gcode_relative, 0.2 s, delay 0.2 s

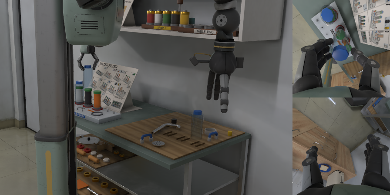R 467 -300 363, 0 0 -100, 0 100 0, 126, tips 0 -75 145, 23 74 147, 0 74 147, -23 74 147. L -153 802 276, 3 -2 -100, 96 28 2, 53, tips 0 34 145, 23 -29 146, 0 -37 147, -23 -31 146. Base. Camera 288 -1331 614, -4 97 -23, 100 4 2

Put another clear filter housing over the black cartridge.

T2 G91 G1 X-0.5 Y-0.4 Z-15.3 A-0.8 B0.2 C0.0 S38.4
